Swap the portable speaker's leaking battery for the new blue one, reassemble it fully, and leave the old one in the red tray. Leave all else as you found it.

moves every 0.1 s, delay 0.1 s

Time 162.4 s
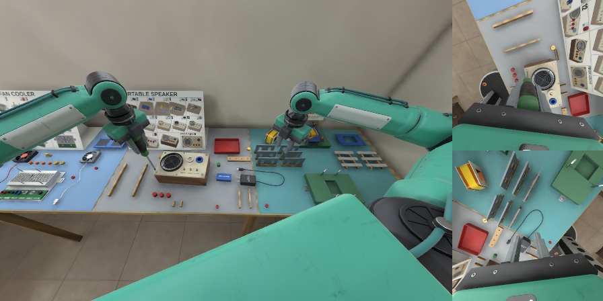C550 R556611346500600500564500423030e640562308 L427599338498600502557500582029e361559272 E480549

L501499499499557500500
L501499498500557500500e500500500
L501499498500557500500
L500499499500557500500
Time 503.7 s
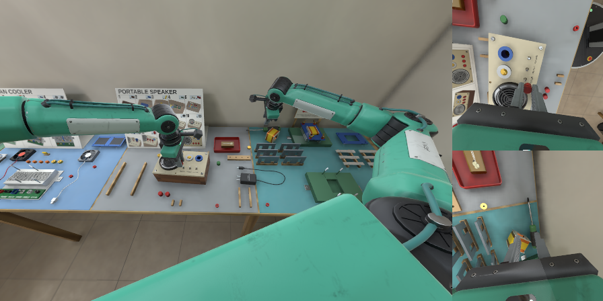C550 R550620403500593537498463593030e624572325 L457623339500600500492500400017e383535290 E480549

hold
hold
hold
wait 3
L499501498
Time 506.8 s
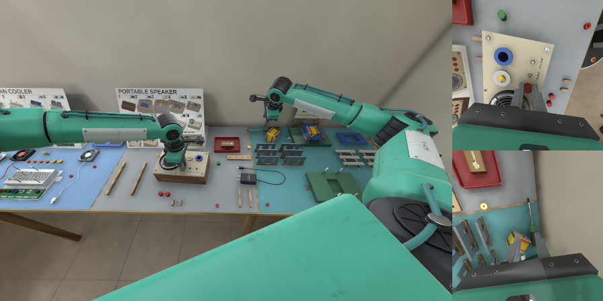C550 R550620403500593537498463593030e624572325 L456632340500600500492500400017e384542291 E480549

L500500499500500500514
L500500499500500500513
hold
hold
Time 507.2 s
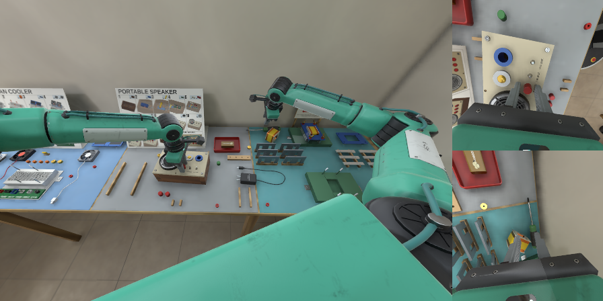C550 R550620403500593537498463593030e624572325 L456632340500600500492500400030e384542291 E480549

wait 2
L499497498
L499490498
L499483498
L495479495
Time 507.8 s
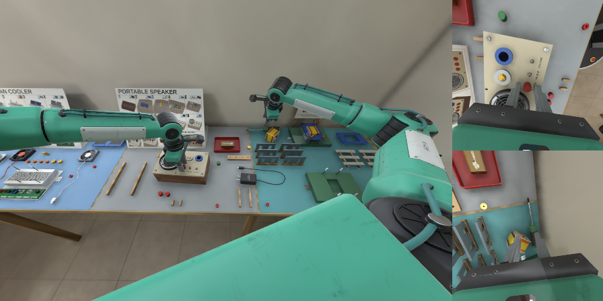C550 R550620403500593537498463593030e624572325 L456630340500600500492500400030e383541291 E480549

L489480490
L479487481e481490483
L470494472e474491476
L464499466
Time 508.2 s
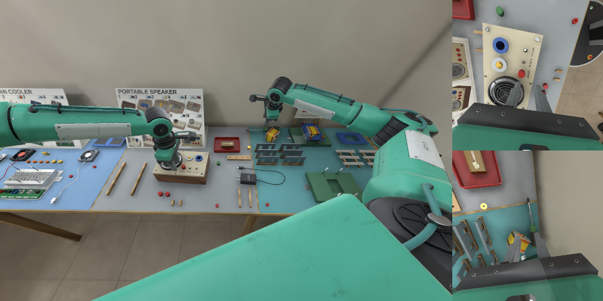C550 R550620403500593537498463593030e624572325 L448623333500600500492500400030e375535283 E480549

L462501464
L467507469
L475515477
L485523486e491511492
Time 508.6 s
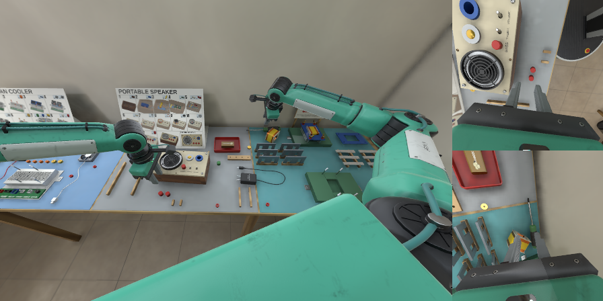C550 R550620403500593538498462593030e624572326 L435625322500600501492501400030e364536272 E480549

L492527492e498512501
L498525496
L499518498
L500510499
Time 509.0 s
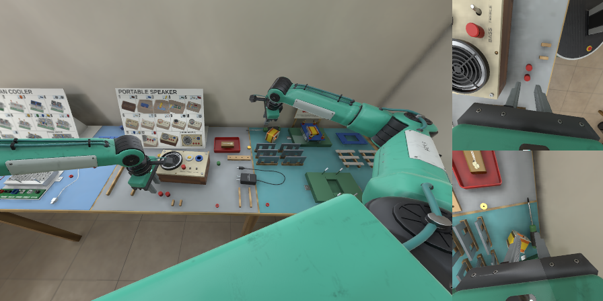C550 R550620403500593537498463593030e624572325 L432636319500600500492500400030e362541270 E480549

hold
hold
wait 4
L499504499
L499510499
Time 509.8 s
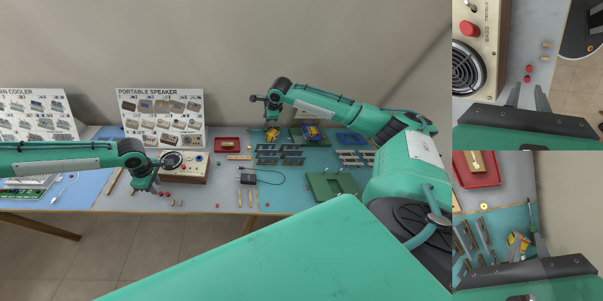C550 R550620403500593537498463593030e624572325 L432638319500600500492500400030e362543271 E480549

L498516499
L498518499
L499518499
L500517499
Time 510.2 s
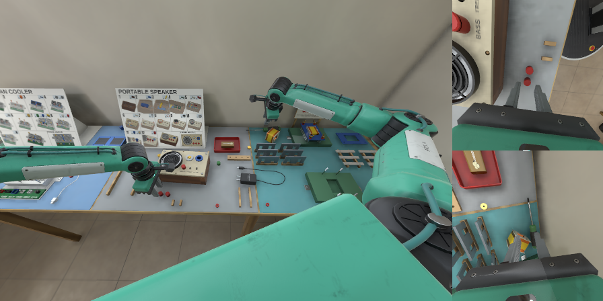C550 R550620403500593537498463593030e624572325 L431644319500600500492500400030e362546272 E480549

L500515499e503506505
L500512499
hold
L500501499
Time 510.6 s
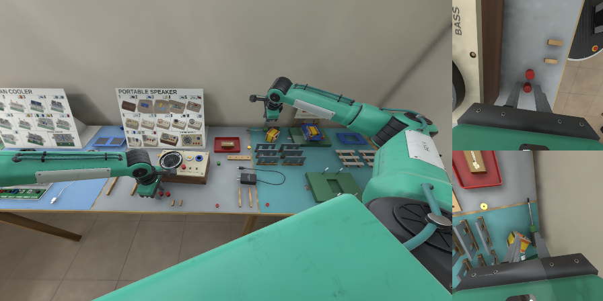C550 R550620403500593537498463593030e624572325 L432651319500600500492500400030e363550274 E480549

hold
L499499499500500500478
hold
hold
